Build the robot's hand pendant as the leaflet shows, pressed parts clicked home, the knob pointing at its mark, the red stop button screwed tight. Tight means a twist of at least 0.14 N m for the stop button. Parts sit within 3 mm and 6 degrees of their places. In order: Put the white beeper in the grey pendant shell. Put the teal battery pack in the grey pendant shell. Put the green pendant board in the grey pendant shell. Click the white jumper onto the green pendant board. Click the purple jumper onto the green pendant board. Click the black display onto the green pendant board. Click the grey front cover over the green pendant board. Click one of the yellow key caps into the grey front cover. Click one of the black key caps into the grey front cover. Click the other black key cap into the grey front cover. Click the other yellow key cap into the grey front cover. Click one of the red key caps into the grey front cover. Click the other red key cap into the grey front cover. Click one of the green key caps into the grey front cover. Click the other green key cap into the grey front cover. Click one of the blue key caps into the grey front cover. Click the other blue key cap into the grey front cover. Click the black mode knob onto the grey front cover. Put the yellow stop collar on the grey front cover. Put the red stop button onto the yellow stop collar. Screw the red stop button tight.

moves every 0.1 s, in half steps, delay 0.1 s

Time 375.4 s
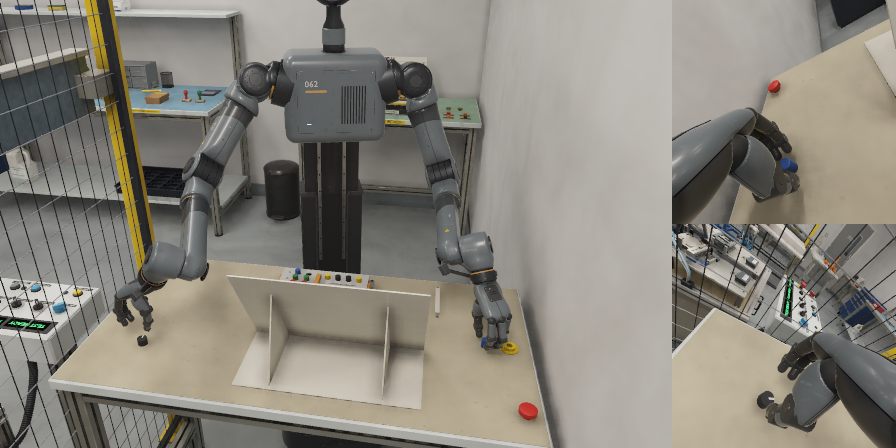C527 R378698508500600500410500543045t517516623i526578625m506578624r487540566e408633587 L589710505499600499466500594028t517475623i526430625m506431625r487460566e578647618

Li499506500m500505500
Lt500496500i499507500m500505500
L500500500t500497500i499507499m500505500
Lt499497500i499507499m500505500
Lt499496500i499506500m500505500
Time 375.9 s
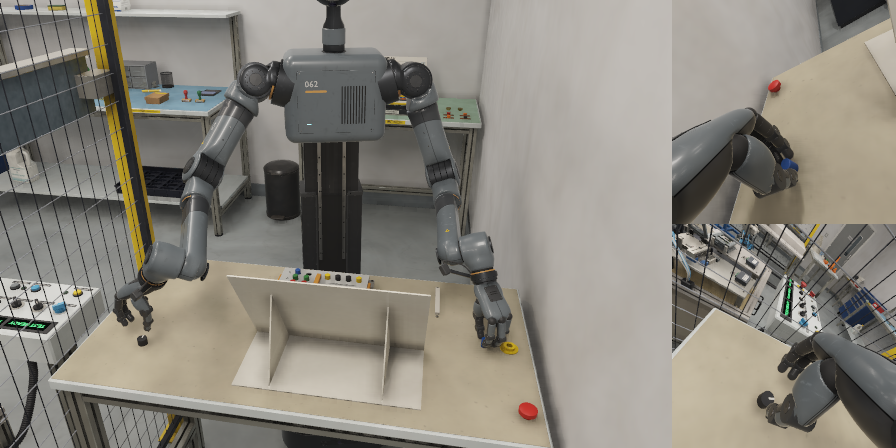C527 R378698508500600500410500543045t517516623i526578625m506578624r487540566e408633587 L589710505499600499466500594013t517469623i525441625m506439625r487460566e578647618

Lt500501500i500499500m500505500
Li500499500m500505500
Lm500506500
Lt500492499i500505499m500502499
Lt501484496i499509497m500503497r500500497
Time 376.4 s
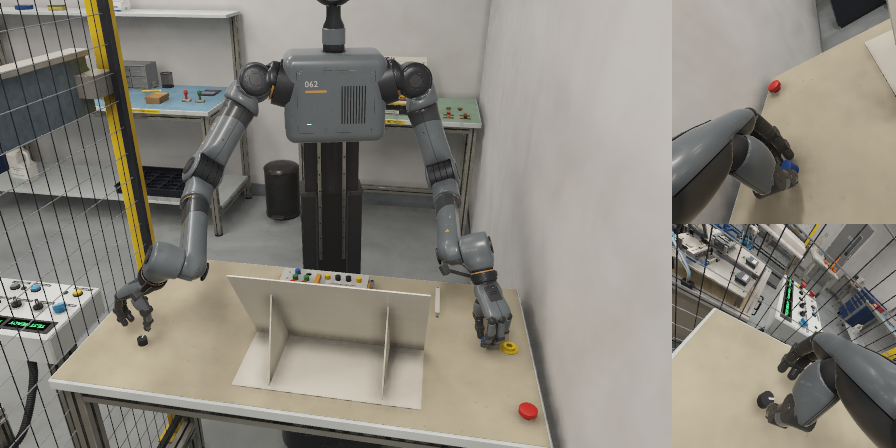C527 R378698508500600500410500543045t517516623i526578625m506578624r487540566e408633587 L589710505499600499466500594011t517471624i525441625m506446625r487460566e578647618

Lt501483496m500503497
Lt502484495i499508497m500506496r500500497
Lt502484495i499509497m500507497r500500497
Lr500500497
Lm500507497r500500497
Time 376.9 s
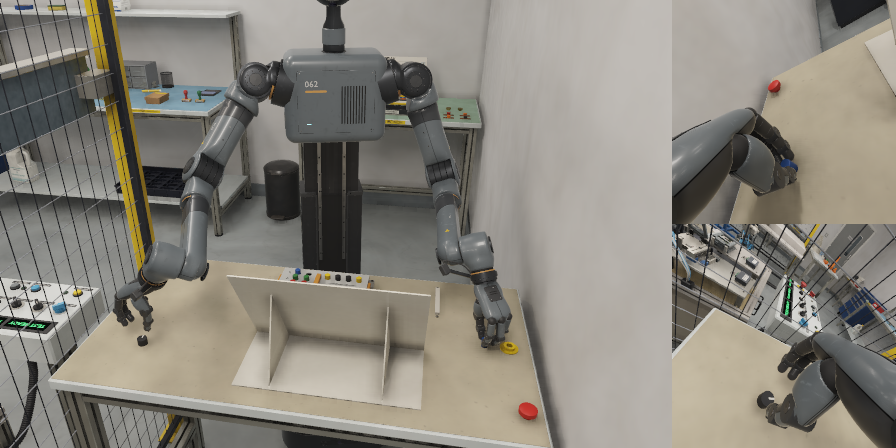C527 R378698508500600500410500543045t517516623i526578625m506578624r487540566e408633587 L589710505499600499466500594007t516467623i524443625m506444624r487460562e578647618

Lr500500497
hold
Lr500499498
L500494500
L500488500
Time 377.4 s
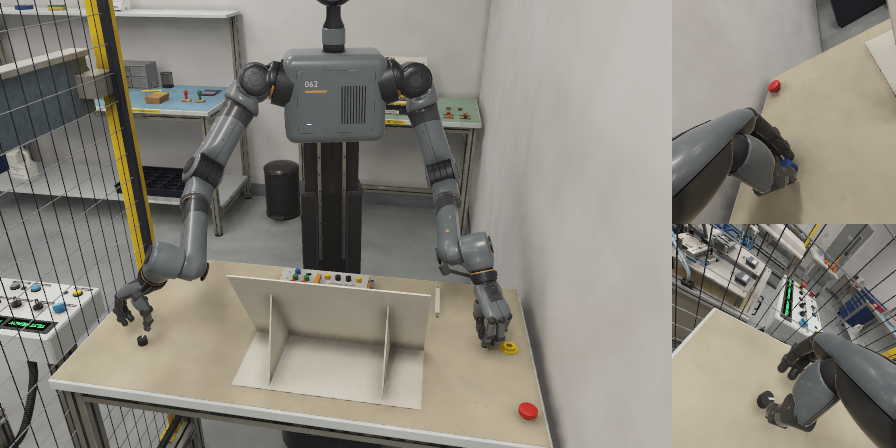C527 R378698508500600500410500543045t517516623i526578625m506578624r487540566e408633587 L589710505499600499466500594007t516467624i524443625m506444624r487459558e578647618

L500482504r500499499
L496472509
L485458520
L474448530500502500500
L457460542500504500500t502483494i499510496m500508496r500499499
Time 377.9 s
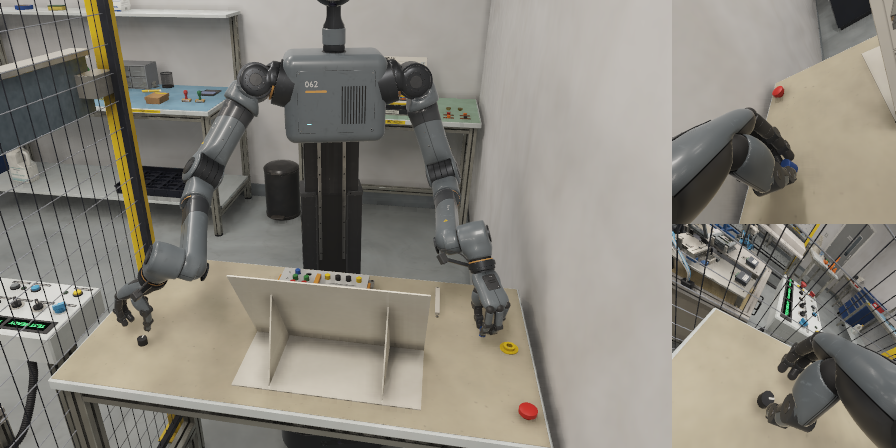C527 R378698508500600500410500543045t517516623i526578625m506578624r487540566e408633587 L587702508499600499466501594007t516467624i524443625m506444624r487458557e578648621

L443478551502508501500t502481493i499511495
L437488555502510501500t503479492i499513495m500510495e495508552
L438488556500510500500t503478492
L441488555500510500500
L439488554502510501500
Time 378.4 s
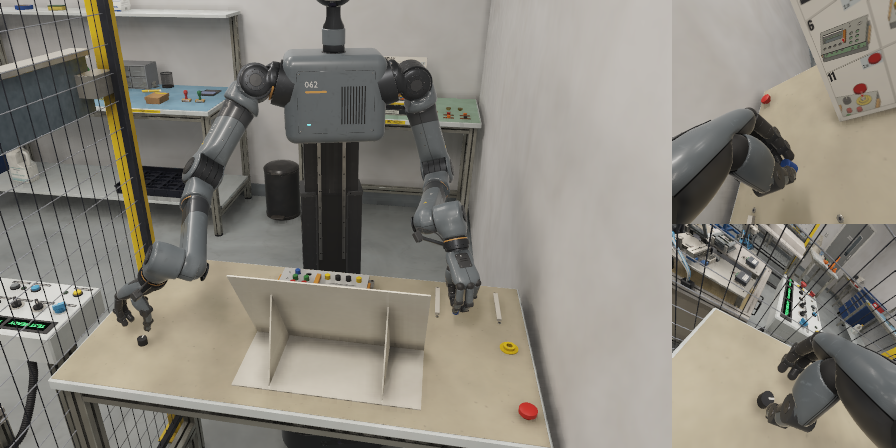C527 R378698508500600500410500543045t517516623i526578625m506578624r487540566e408634587 L571696522499600499473501596006t516466623i524443625m506444624r486457556e577650634

L437490555502510501500
L432492555500510500500
L427496551500508500500
L426500544502508501500
L423502541502508501500t503481493i499512495m500509495
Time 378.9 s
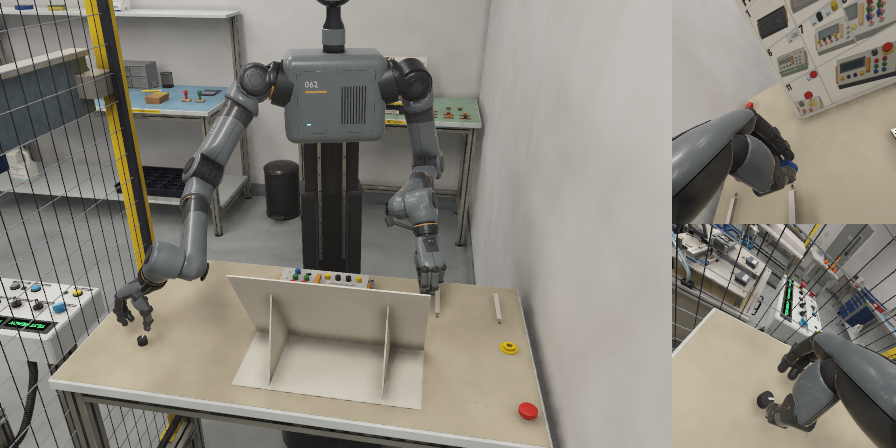C527 R378698508500600500410500543045t517516623i526578625m506578624r487540566e408634587 L553694536499600499482501598006t516467623i524443625m506444624r486457556e572650647

L420504539502508501500t503484495i499510496m500507496
L420502539500508500500t503485495
L421500542500508500500m500507497e481498522
L420498543500508500500t502483494i499511496m500508496
L420498543500508500500t502484494m500507496
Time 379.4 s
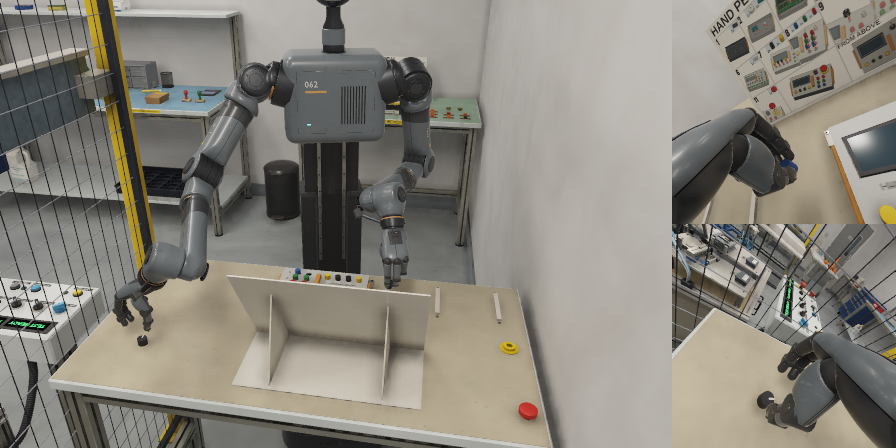C527 R378698508500600500410500543045t517516623i526578625m506578624r487540566e408634587 L531694547500600500489500599006t516467623i524443625m506445624r486457556e565650654

L422498538502508501500t503481494i499512496m500508496
L426500535501508503500t503479492i499513495m500509495e493500501
L425500532499508502500t503481493i499512495m500508496e508502491
L426500535500508500500t502484495i499510496m500507497e501504487
L422500538502508501500t503482493i499511495m500508496e500506480
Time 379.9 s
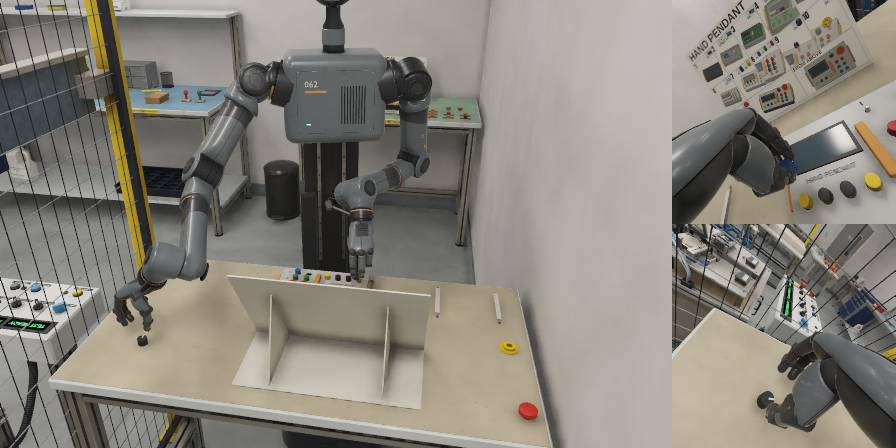C527 R378698508500600500410500543045t517516623i526578625m506578624r487540566e408633587 L510694557499600499496501600006t516467623i524444625m506445624r486457556e561650656

L417500540502510501500t503479493i499513495m500509496e497506477
L420502539500510500500t503478492m500509495e499506471
L424502539502508501500e489506475
L433504538509508500500
L441504535513508499500
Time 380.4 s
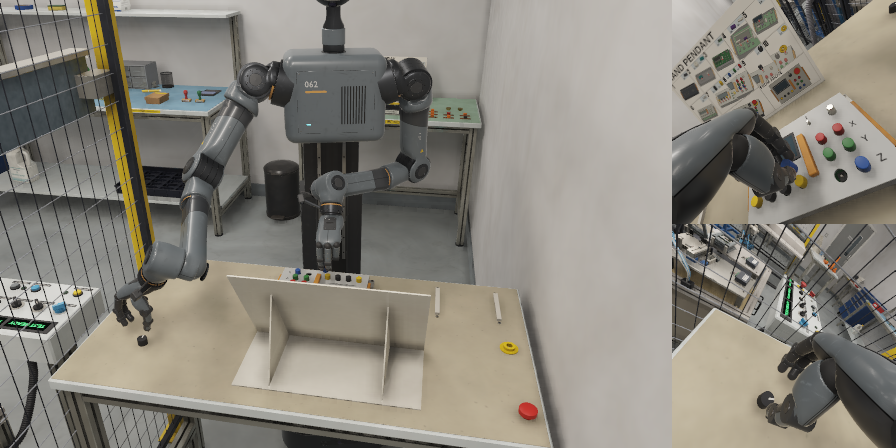C527 R378698508500600500410500543045t517516623i526578625m506578624r487540566e408633587 L488694568500600501504499600006t516467623i524443625m506445624r486457556e560652650

L450508530518506499500
L461514524519504497500t503482494i499512495m500508496
L477516514512504499500t503485495i499510496m500506497
L491516505
L502516501
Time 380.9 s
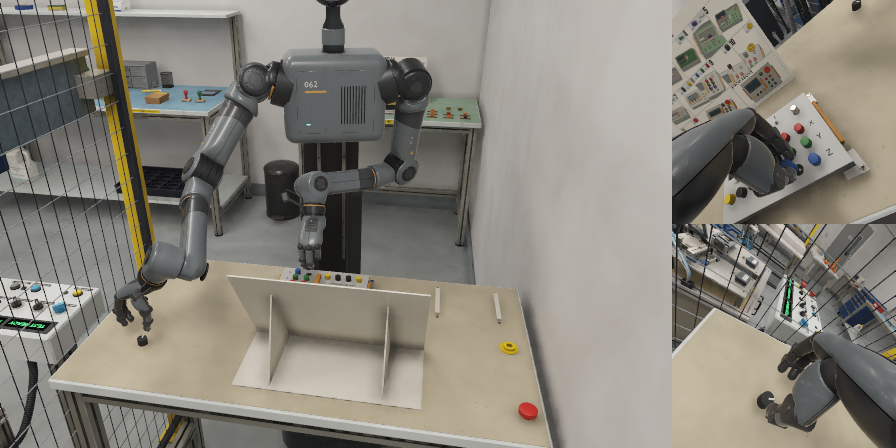C527 R378698508500600500410500543045t517516623i526578625m506578624r487540566e408633587 L478698574502599513509486599006t516467623i524443625m506445624r486457556e550653648

L504514502
L502512501
L500508500
L500504500
hold
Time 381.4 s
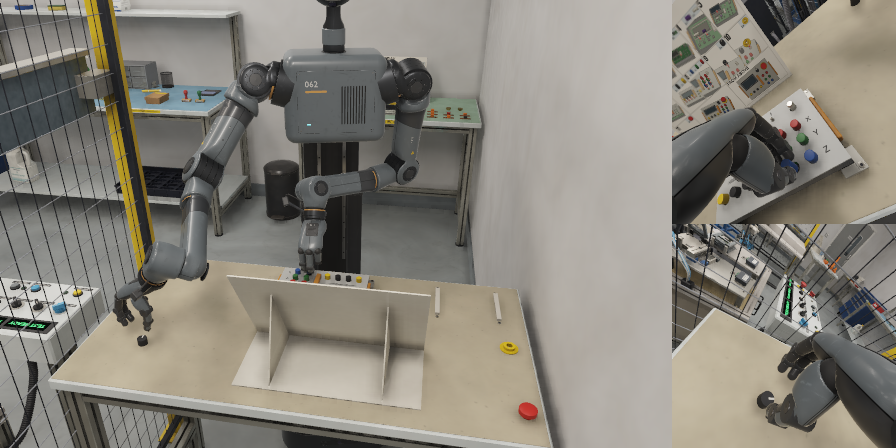C527 R378698508500600500410500543045t517516623i526578625m506578624r487540566e408633587 L478701574501599513509486599006t516467623i524443625m506445624r486457556e550653648

L500500500
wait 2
L498500499
L498502499
hold
L500504500
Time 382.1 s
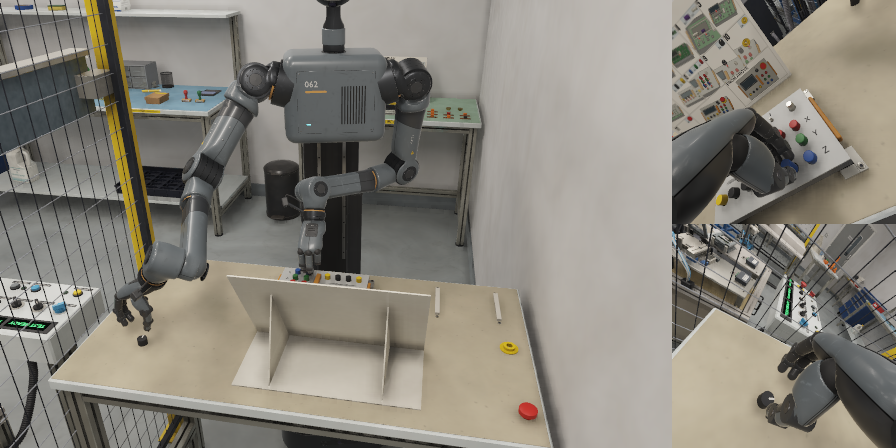C527 R378698508500600500410500543045t517516623i526578625m506578624r487540566e408633587 L478701574501599513509486599006t516467623i524443625m506445624r486457556e550653648

hold
hold
L501500498
L501502498
L500502500498500499500
L500502500496500500500
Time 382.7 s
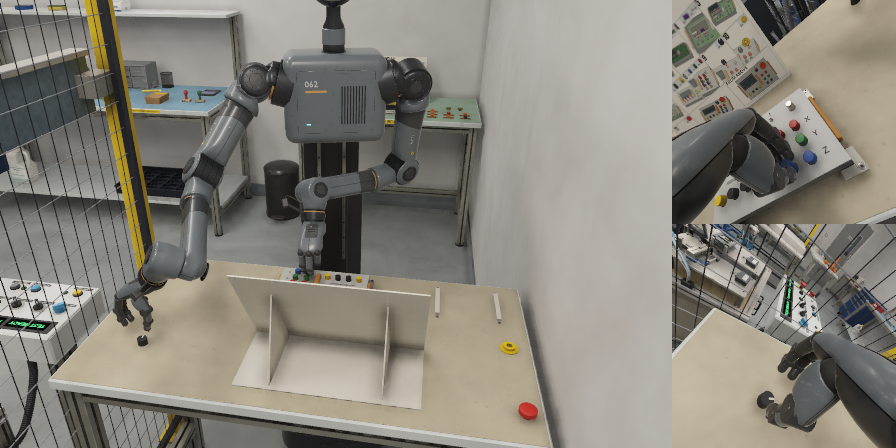C527 R378698508500600500410500543045t517516623i526578625m506578624r487540566e408633587 L478702574501599513509487599006t516467623i524443625m506445624r486457556e550653648

L501502503493500501500
L502502505490500502500
L502500505488498503500
L502500505488500503500
L502502505490500502500
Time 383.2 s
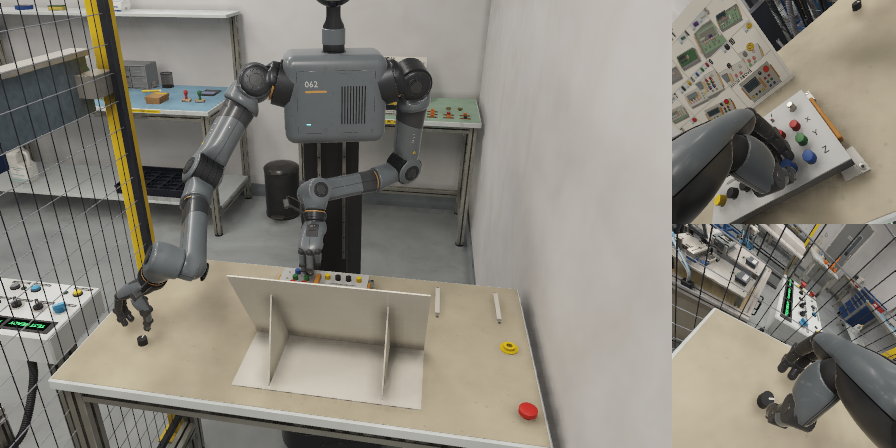C527 R378698508500600500410500543045t517516623i526578625m506578624r487540566e408633587 L478702574500600506508494599006t516467623i524443625m506445624r486457556e553652650

L501502503493500501500
L501502503496500500500
hold
hold
L500502500
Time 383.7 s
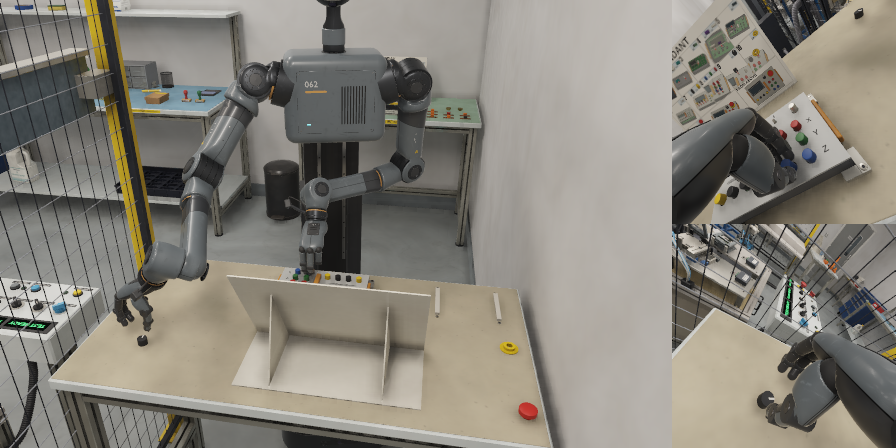C527 R378698508500600500410500543045t517516623i526578625m506578624r487540566e408633587 L478702575499600500509500600006t516467623i524443625m506444624r486457556e555652651

L498502499
L498502499t502486496i499511496
L500502500
L500504500
L500506500t502489497i499508497m500504499
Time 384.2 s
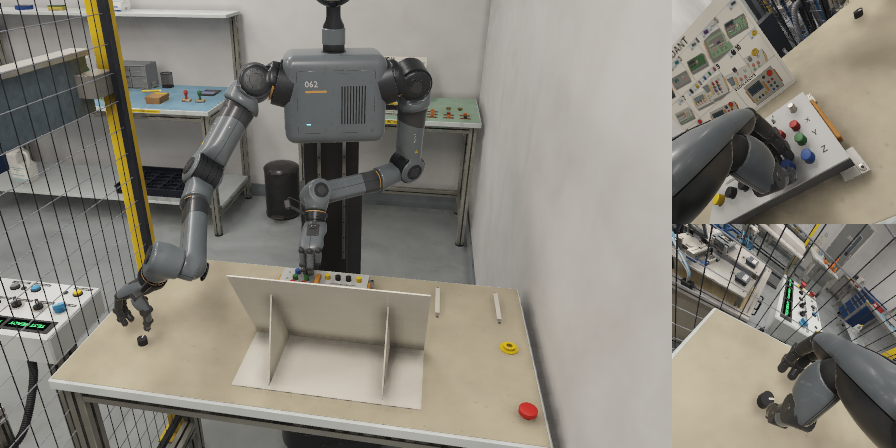C527 R378698508500600500410500543045t517516623i526578625m506578624r487540566e408633587 L478703575499600500509500600007t516467623i524444625m506445624r486457556e555652651

Lt501496499i500503499m500501500
Lt500501500i500499500m500499500
Li500498500m500498500
Lt500501500i500498500m500498500
L500502500t500502500i500497500m500497500
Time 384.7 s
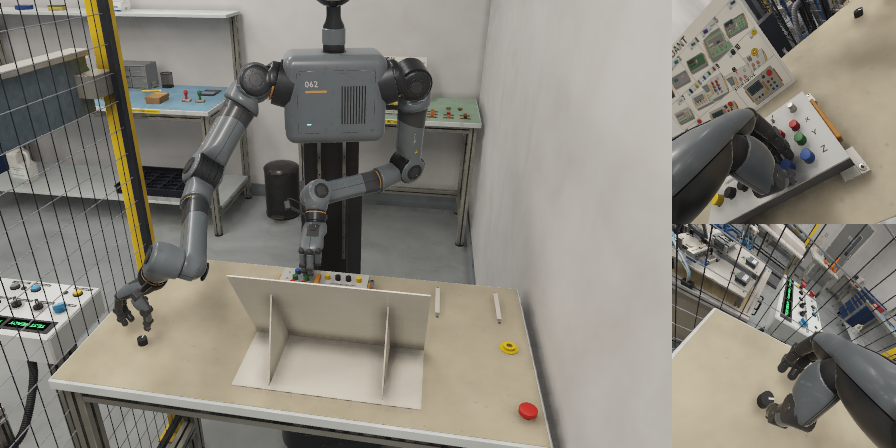C527 R378698508500600500410500543045t517516623i526578625m506578624r487540566e408633587 L478703575499600500509500600010t516469624i525442625m506443624r486457556e555652650

hold
Lm500498500
Lt500499500m500498500
L500494500
L501488498
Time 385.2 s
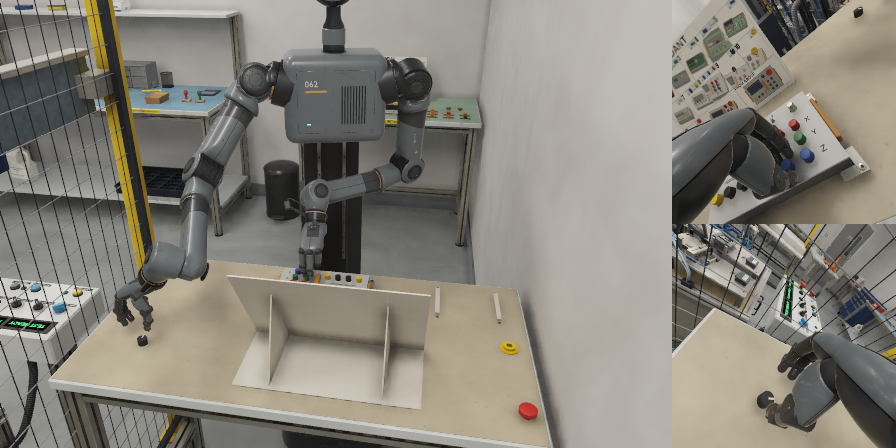C527 R378698508500600500410500543045t517516623i526578625m506578624r487540566e408633587 L478704575499600500509500600014t516470624i525439625m506441624r486457556e555652650

L501484498t501499500i500498500m500498500r500501503
L502484501r500501505
L502490501r500501505
L502496501m500499501r500501505e506500496
Lr500501505
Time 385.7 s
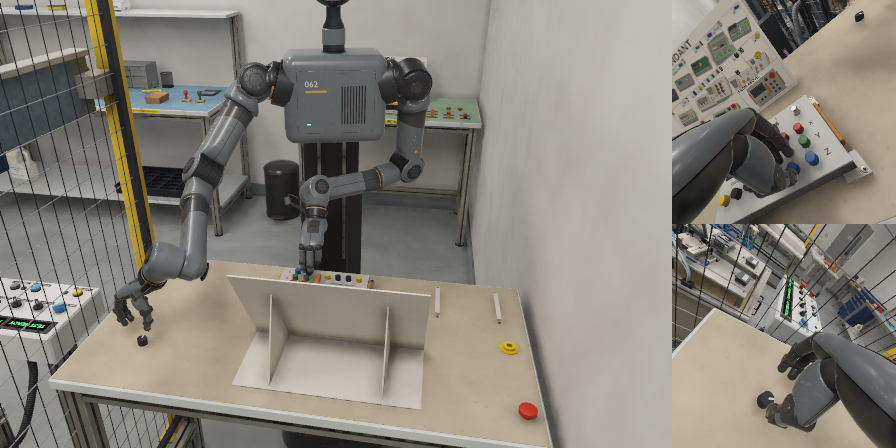C527 R378698508500600500410500543045t517516623i526578625m506578624r487540566e408633587 L478700575499600500509500600015t517469624i525438625m506438624r487458561e555652651

Lr500501504
Lr500501503
hold
Lt500497500i500503500m500503500
Lt500495500i499506500m500506500
Lt500495500
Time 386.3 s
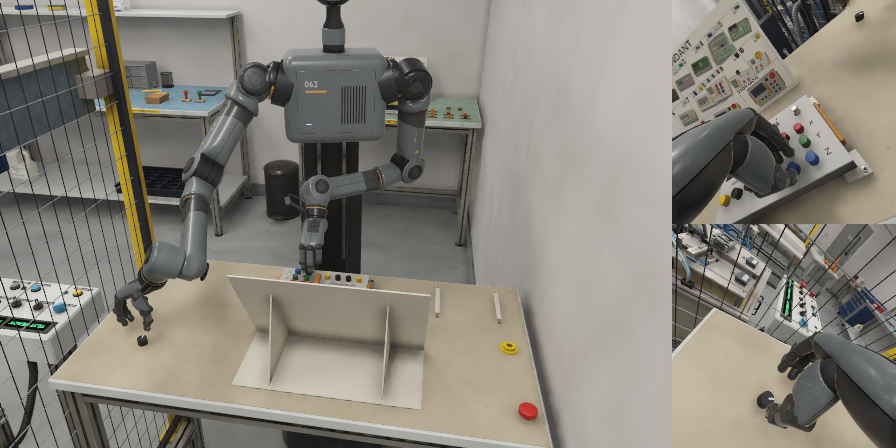C527 R378698508500600500410500543045t517516623i526578625m506578624r487540566e408633587 L478700575499600500509500600014t517469624i525438625m506438625r487460567e555652650

Lt500495500i499506500m500506500
Lt500496500i499506500m500506500
Lt500496500
Lt500495500
L500502500t500496499i500504499m500503499
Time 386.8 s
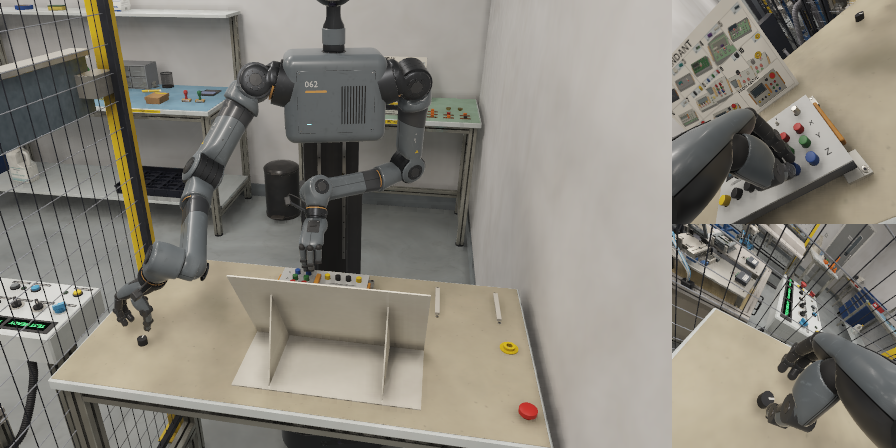C527 R378698508500600500410500543045t517516623i526578625m506578624r487540566e408633587 L478700575499600500509500600000t517462624i524447625m506448625r487460567e555652650

L500504500t502486494i499509496m500507496r500500498
L500504500t503478491i499512495m500511494r500500497
L502504501t505467482i499518491m500515490r500500497
L501506503t505471485i498518492m500514492r500500497
L501508503t504477489i499516494m500511495r500500497
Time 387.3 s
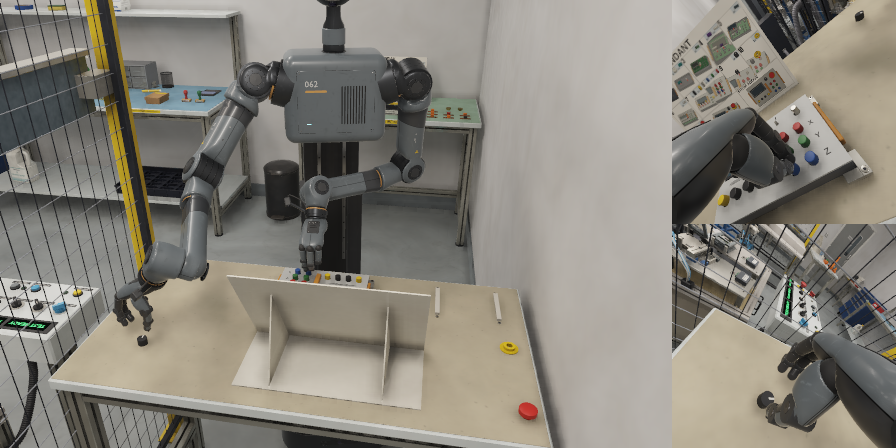C527 R378698508500600500410500543045t517516623i526578625m506578624r487540566e408633587 L478701575499600500509500600000t516457622i524449625m506452623r487460564e555652650

L501512503t503482492i499514495m500508496r500500497
L501514503t502487495i499511496m500505497r500499498
L502516501t502491497i499507497m500503498
L502518501t501496499i500504499m500501500r500499500
Lt501495498i500504498r500500502
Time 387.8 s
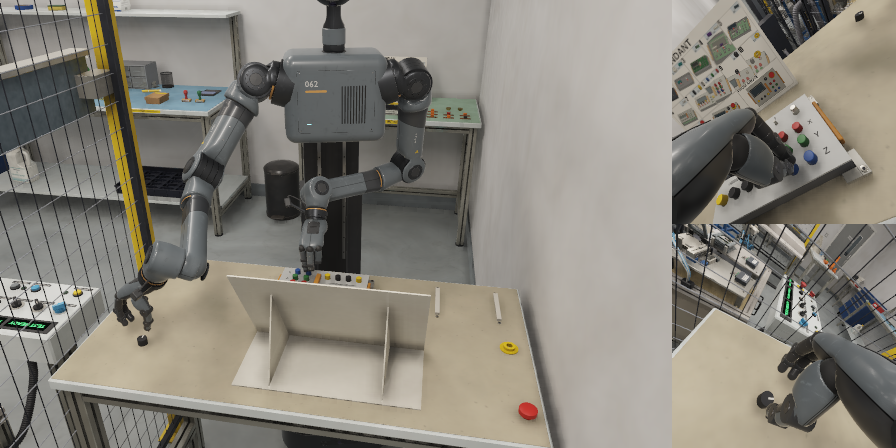C527 R378698508500600500410500543045t517516623i526578625m506578624r487540566e408633587 L478701575499600499509501600000t516458623i524450625m506453623r487459560e556652650

Lt501497499i500500499m500497501r500501503
Lt501495499i500501499r500501503
Lt501492498i500502498m500499500
L501516503t502491497i500503498
L501510503r500500499
L501504503i500501499
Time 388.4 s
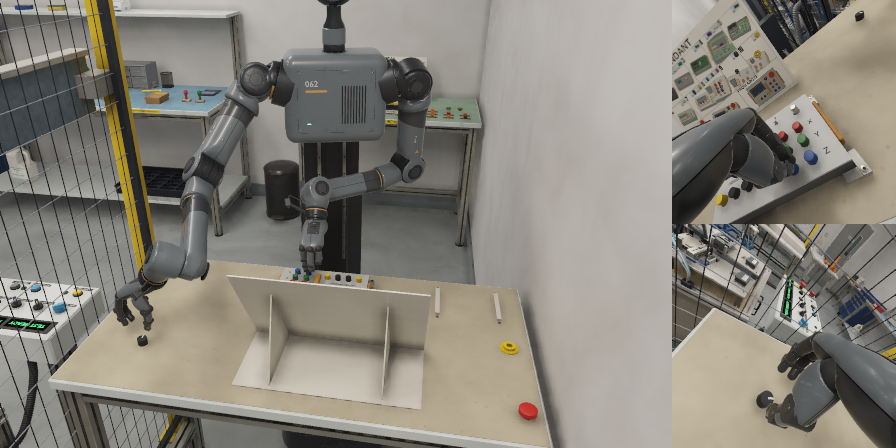C527 R378698509500600499410500543045t517516623i526578625m506578624r487540566e408633587 L478701575499600499508501600000t516459623i524450625m506452622r487460564e555652650

L501498503t501496499i500499500m500497501r500499500
L501494503t501499500i500498500m500496501r500500503
L501494503t501507500i501491500m500489501r500500504
L500494500t501512500i501485500m500487501
Lm500488501
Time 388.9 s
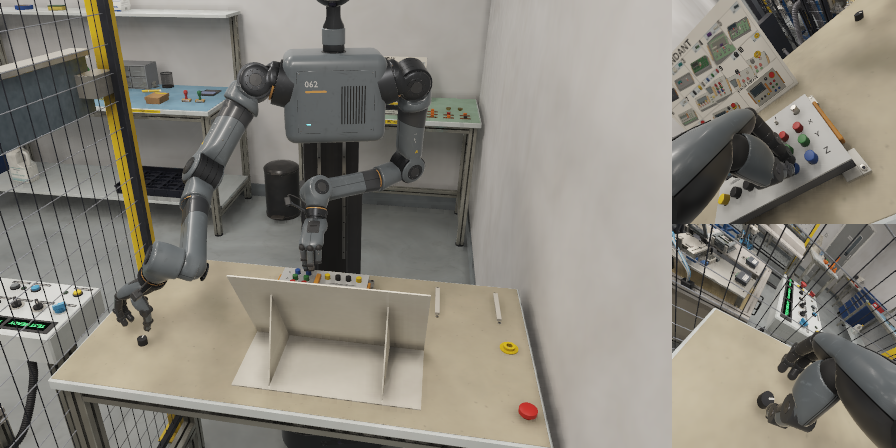C527 R378698508500600500410500543045t517516623i526578625m506578624r487540566e408633587 L478701575499600500509500600000t516461623i524448625m506447624r487460565e555652651

hold
hold
hold
R503506503
R506516507
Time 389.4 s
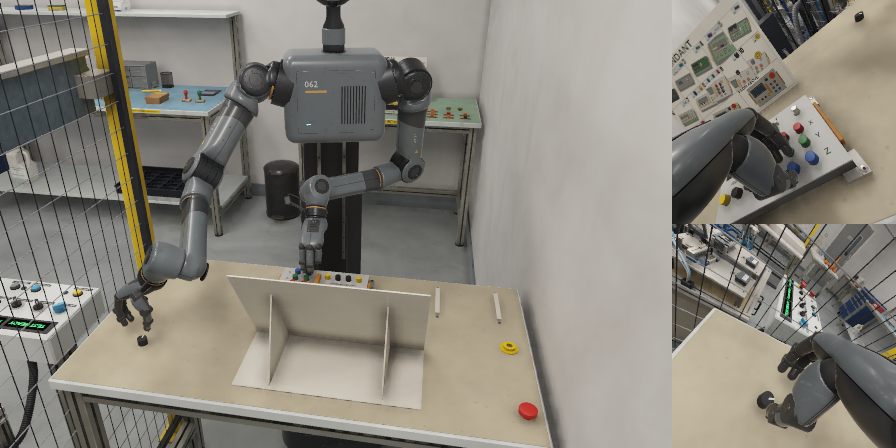C527 R378698508500600500410500543045t517516623i526578625m506578624r487540566e408633587 L478700575499600500509500600020t517471623i525435625m506435625r487459567e555652651

R504526506
R501530503t500502500i500497500m500497500
R502532501t500504500i500498500m500498500
R501534498t500511499i500495500m500495499r500501498
R499530497t500501500i500499500m500499500r500501500
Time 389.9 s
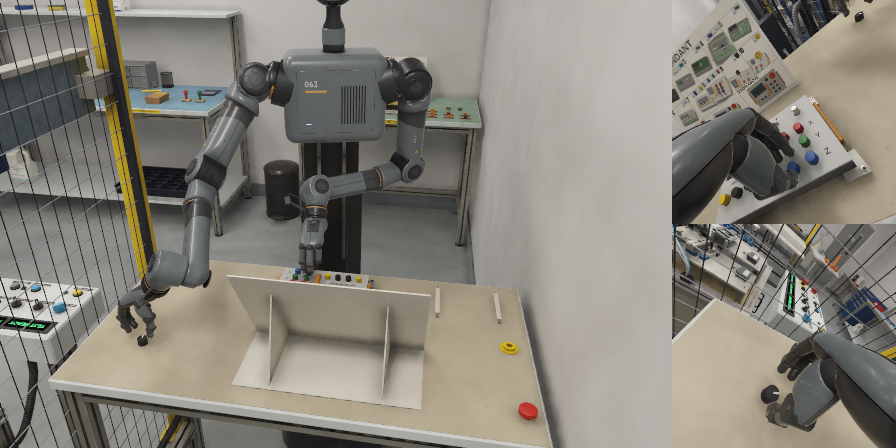C527 R378705509500600500410500543041t517518623i526576625m506576624r487540566e410634587 L478700575499600500509500600020t517471623i525435625m506435625r487459567e555652651

R500522500t500507499i500495499m500495499r500500499
R500514500t500496501i500501500m500501501r500499501
R500506500
R500502500r500500501
Rt500502500i500498500m500497500
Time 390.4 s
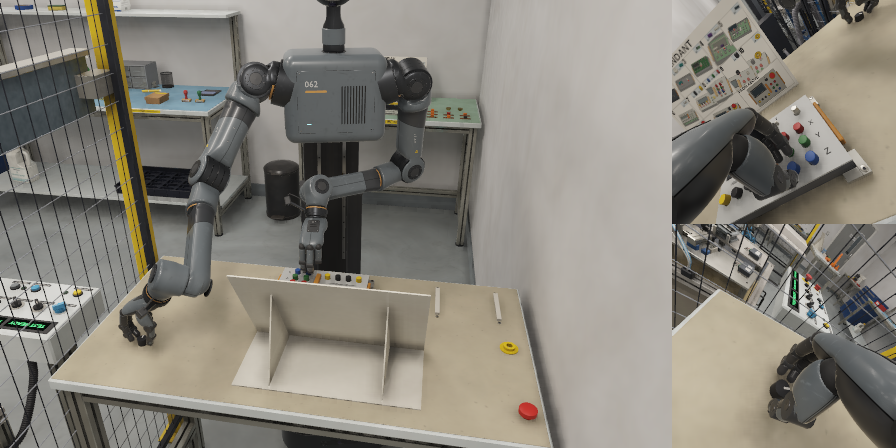C527 R378710509500600500410500543036t517521623i526574624m506574625r487540566e413634584 L478700575499600500509500600020t517471623i525435625m506435625r487459567e555652651

Rt500506500i500496500m500495500
Ri500496500m500494500
Rt500505500i500496500m500495500
Rt500504500i500496500m500494500
Rt500504500i500496500m500495500
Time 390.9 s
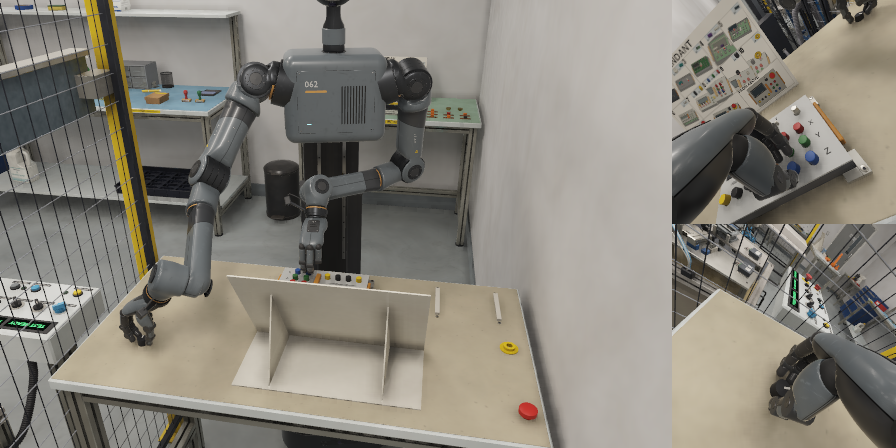C527 R378711509500600500410500543027t517526624i526570624m506568625r487540567e413634584 L478700575499600500509500600020t517471623i525435625m506435625r487459567e555652651

Rt500504500i500496500m500494500
Rt500504500i500496500m500494500
Rt500499499i500496500m500500499
Rt500499499i500495500
Ri500497500
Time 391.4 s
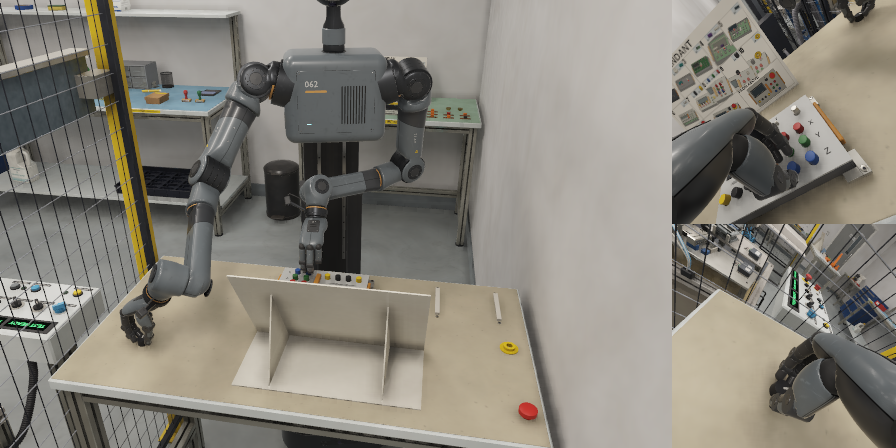C527 R378710509500600500410500543019t517528624i525564625m506563625r487540567e413634585 L478700575499600500509500600020t517471623i525435625m506435625r487459567e555652651

Rt501512498i500497499m500493499r500500499
Rt502521495i500495498m500490497r500500497
Rt501518495
Rt501518494i499492497m500490496r500500497
Rr500500497
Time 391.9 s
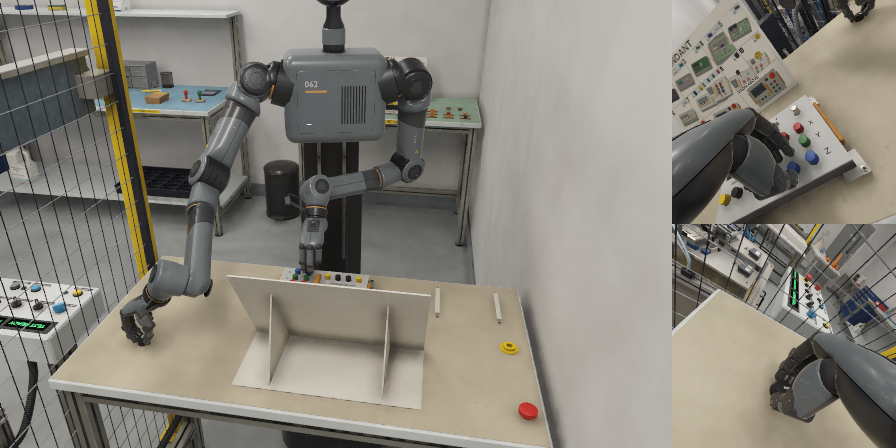C527 R378710509500600500410500543015t517530623i525563625m506562625r487540564e413634584 L478700575499600500509500600020t517471623i525435625m506435625r487459567e555652651

Rt501518494i499491497r500500497
Rt502519494m500489495r500500497 L502498501t500502500i500499500m500499500
R500494500r500500497 L507490499
R500486500t502520494 L515480496t500503500i500498500m500498500
R500478504500496500500i499491497m500488495r500501498 L532474488500498500500i500498500m500498500
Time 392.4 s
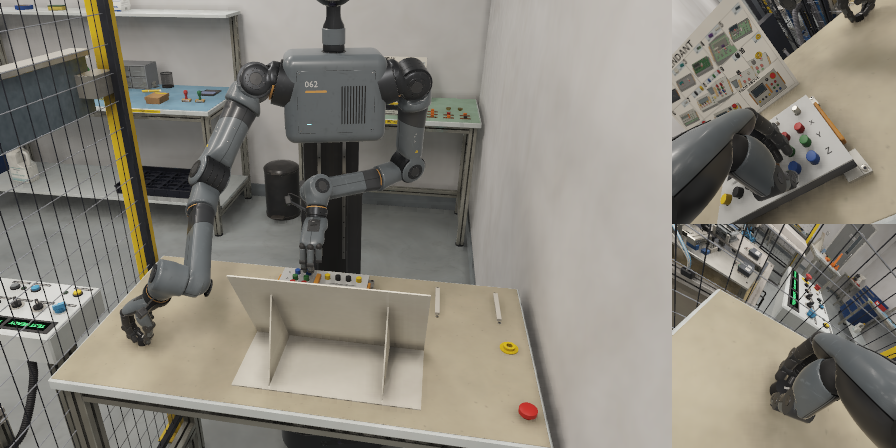C527 R378710509500600500410500543015t517530623i525562624m506562625r487540560e413634585 L479699575499600500509500600022t517472623i525434625m506434625r487459567e556652651

R504472506500494500500t502521493i499490497 L551472479500496500500t500502500i500497500m500497500
R510460511500488500500r500501499e470504535 L566484468500494500500
R517452516500482500500t502522492r500501499 L578496462500492500500t500502500i500498500m500498500
R525464522500474500500t502523492i499489496m500487494r500501499 L581500459500492500500e544496495
R532480523500468500500t503525491i499488496m500486494r500501499 L580500461500492500500t500502501i500498500m500498500
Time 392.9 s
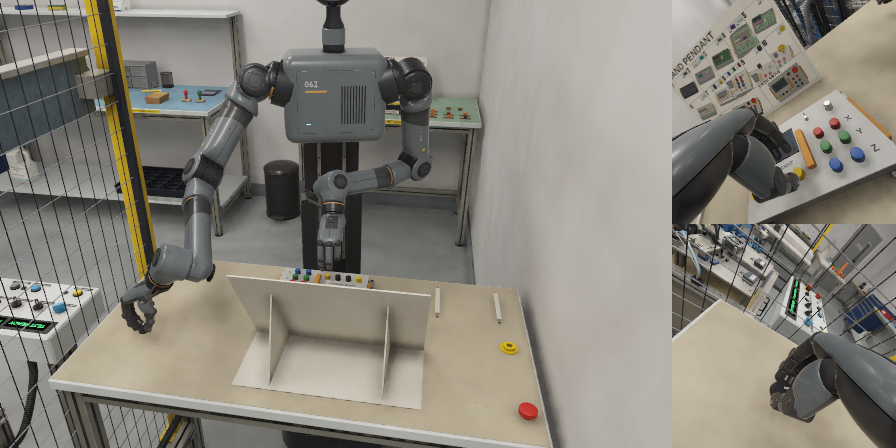C527 R380701511500600499406500535015t517531623i525562624m506562625r487542557e406636593 L493694568499600500504500600028t517475623i526431625m506431625r487459567e563651652

R537490525501466498500m500486493 L578500462498490499500i500499500m500499500
R538492528501466498500 L578502462499490497500t500502500i500498500m500498500
R539494530500466500500 L577504459501492498500i500499500m500499500
R539494530500466500500 L574502456500492500500i500499500m500499500e534492487
R537494529500466500500 L573500458500492500500t500501500i500499500m500499500
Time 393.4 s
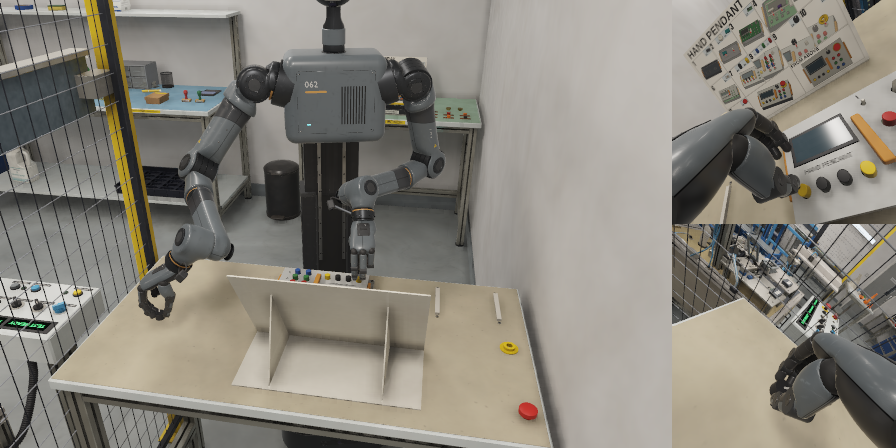C527 R390697519500600499400500504015t517531623i525562624m506561624r486543556e399637607 L515695558499600500496500600033t517478624i526428625m506428625r487459567e573649651

R534492528502466501500e471486542 L577500459500492500500t500502500i500498500m500498500
R534492528503466499500 L578500458498490499500
R534490526501466498500 L577498455498490499500t500502500i500498500m500498500
R536492527500466500500 L578498456500492500500
R538494528500466500500 L579498458500492500500t500502500i500498500m500498500
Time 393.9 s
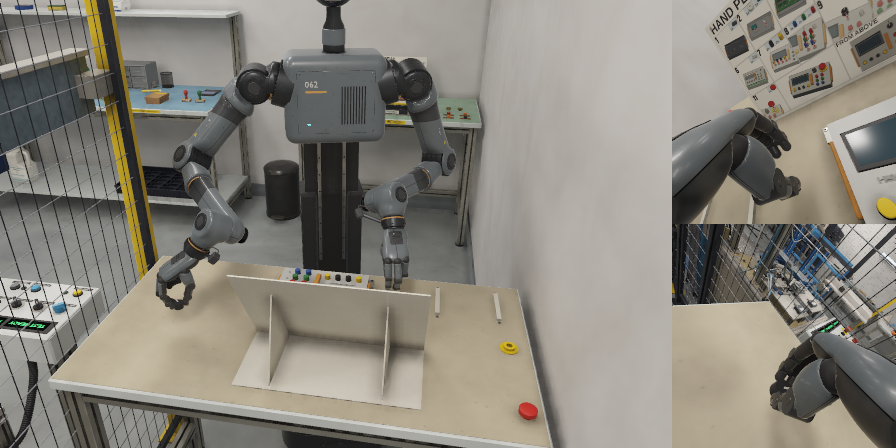C527 R400695527500600500404500472015t517531623i525562624m506561624r486543556e393634619 L536695546499600500488500599037t517480624i526426625m506426625r487459567e581647648

R540494528501464498500 L581498459501490498500i500499500
R537492529501466498500 L579498460499492497500t500502500i500498500m500498500e529488480
R535492529500466500500 L575498459498492499500i500499500
R537492525500466500500e476470524 L572502455500490500500t500502500i500498500m500498500
R538494519501466498500 L570504450500490500500
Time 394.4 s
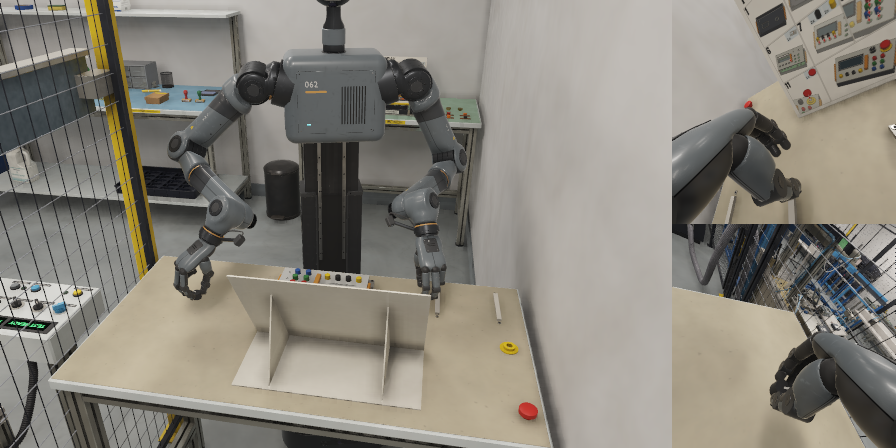C527 R410693535500600500418500443015t517531623i525562624m506561624r486543556e387629628 L557695535499600500481500598042t517482624i526424625m506424625r487459567e588644643

R538498512501466498500 L570506445500492500500t500502500i500498500m500498500
R539502511500466500500 L571508444500492500500t500502500
R539502511498466499500 L569508443498492499500t500502500i500498500
R540502513499466497500 L569506447498492499500t500502500m500499500
R538500517501464498500 L570504450498490499500t500502500i500498500m500498500
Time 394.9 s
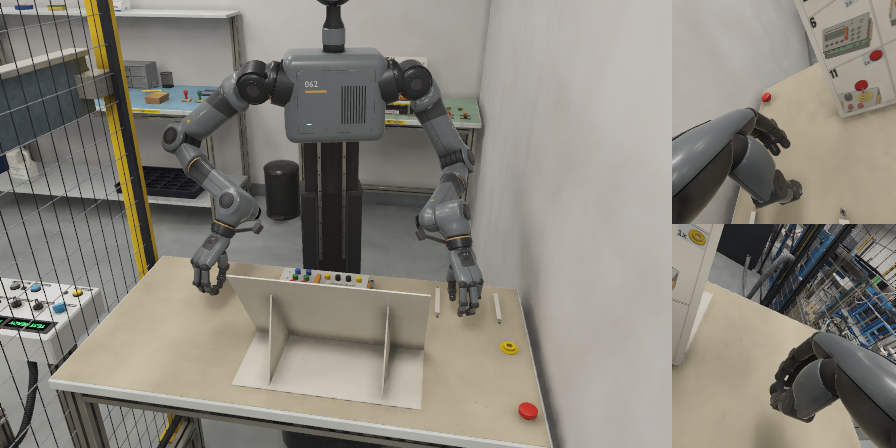C527 R421693539500600500440500420014t517531623i525562624m506561624r486543556e383624631 L576697520499600500473500596047t516485624i526422625m506421625r487459567e591643632

R539498515500464500500e484478497 L570508450500490500500t500502500i500498500
R538498512500466500500 L567512451500492500500
R539498511500466500500 L561516455
R539498511501466498500 L554520462
R538500512501466498500 L539516476
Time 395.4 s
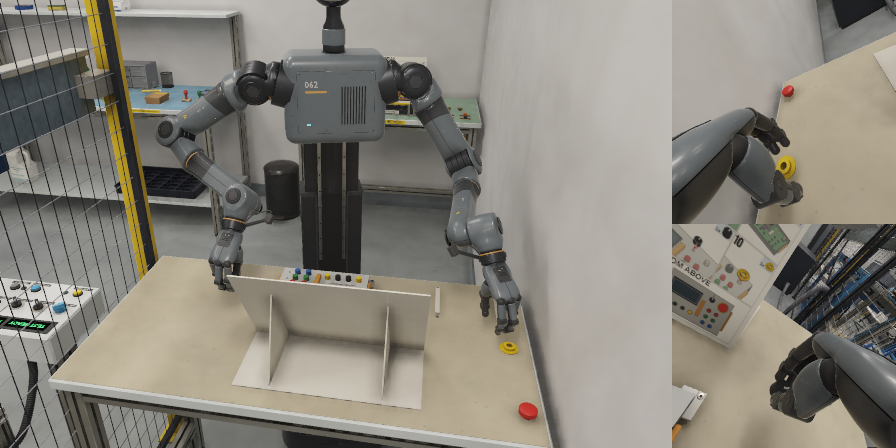C527 R431692543500600500470500405014t517531623i525562624m506561624r486543556e380619631 L595699507499600500466499594051t516487624i527419625m506419625r487459567e593640620

R537500514500466500500 L523508488
R536502513500466500500 L509502495
R536502512501466498500
R538502512501466498500e492484483
R538500512500466500500
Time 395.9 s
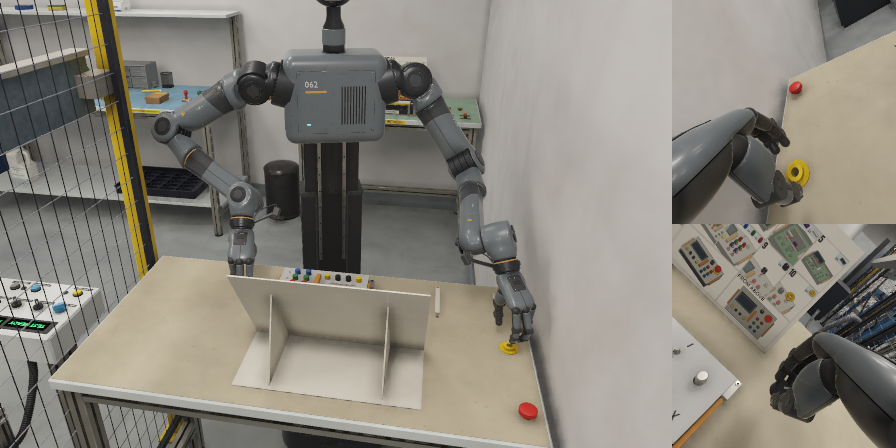C527 R442693547500600500502500400014t517531623i525562624m506561624r486543556e378615629 L601702503499600500466500594051t516487624i527419625m506419625r487459567e593639616

R541498511500466500500
R541498511501466498500
R541500511501464498500
R542502508500464500500
R545502502500466500500
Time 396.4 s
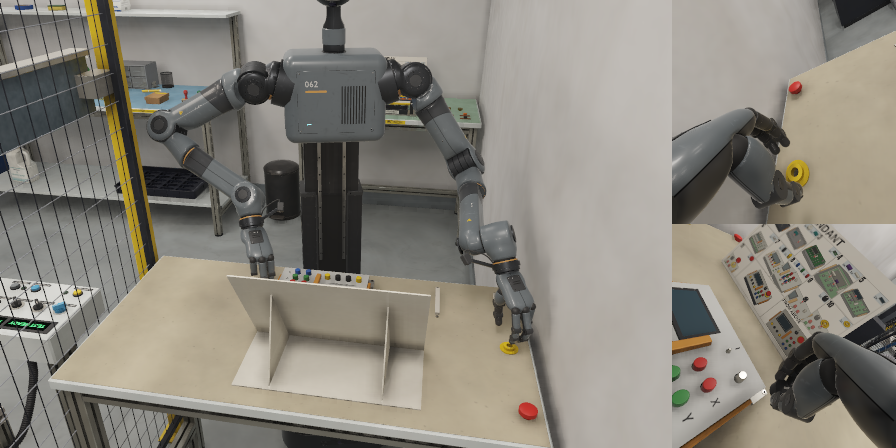C527 R452693551500600501534501406014t517531623i525562624m506561624r486543556e376613623 L601702503499600500466500594051t516487624i527419625m506419625r487459567e593639616

R546502499501466498500
R545502496501466498500
R545504496500466500500
R546506499500466500500
R548506501501466498500
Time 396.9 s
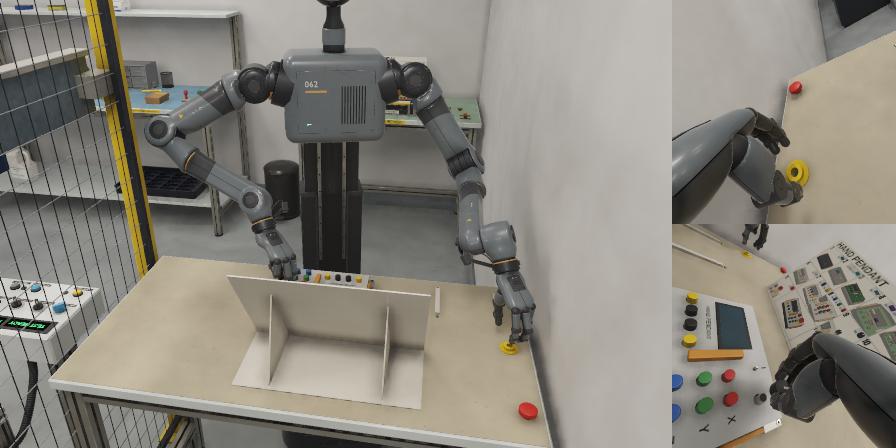C527 R464694550499600500562501422014t517531623i525562624m506561624r486543556e378614613 L601702503499600500466500594051t516487624i527419625m506419625r487459567e593639616

R543508501501470498500
R535510500500474500500e512500457
R522512501500484500500
R509514500
R502512501
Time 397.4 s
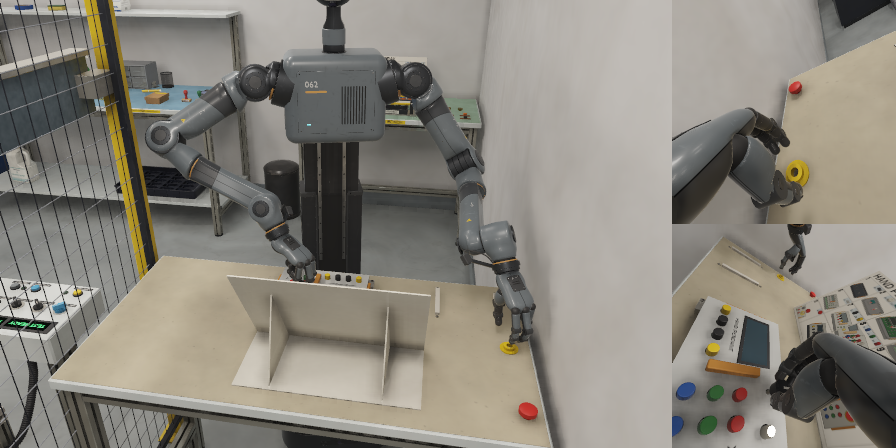C527 R474696551499600500580501440014t517531623i525562624m506561624r486543556e381615602 L601702503499600500466500594051t516487624i527419625m506419625r487459567e593639616

R499508502
R500506500
R503504499
hold
hold
